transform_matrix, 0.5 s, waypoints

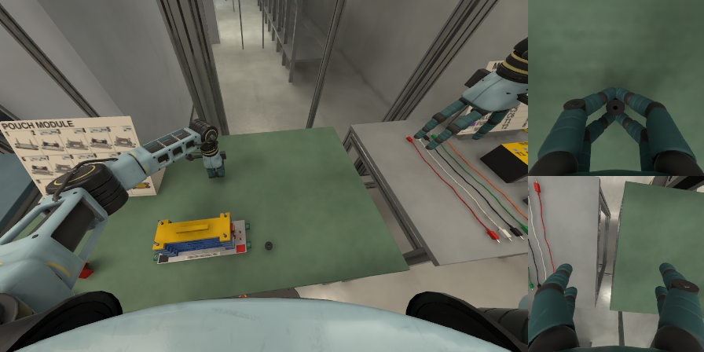R 449 -440 339, 0 0 -100, -25 97 0, 112, tips 19 -66 131, 19 66 131, -19 66 131, -19 -66 131. L 561 190 31, 0 0 -100, 99 12 0, 0, tips 18 5 130, 19 -6 131, -19 -6 131, -19 5 131. Base. Head 0 54. Camera 127 -1 622, 58 0 -82, 0 -100 0
right matrix: -0.969 -0.248 0.001 0.449 -0.248 0.969 -0.001 -0.440 0.000 -0.001 -1.000 0.339; gripper: 0.112; thumb: 0.019 -0.066 0.131; index: 0.019 0.066 0.131; middle: -0.019 0.066 0.131; ring: -0.019 -0.066 0.131
left matrix: -0.117 0.993 0.004 0.561 0.993 0.117 0.000 0.190 -0.001 0.004 -1.000 0.031; gripper: 0.000; thumb: 0.018 0.005 0.130; index: 0.019 -0.006 0.131; middle: -0.019 -0.006 0.131; ring: -0.019 0.005 0.131
base: 0.000 0.000 0.000
head: 0.002 0.950

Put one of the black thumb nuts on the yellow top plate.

right matrix: -0.969 -0.248 0.002 0.449 -0.248 0.969 -0.001 -0.440 -0.001 -0.002 -1.000 0.340
left matrix: -0.118 0.993 0.002 0.558 0.993 0.118 -0.001 0.190 -0.001 0.002 -1.000 0.138; thumb: 0.019 -0.005 0.125; index: 0.019 0.010 0.123; middle: -0.019 0.011 0.122; ring: -0.019 -0.012 0.122
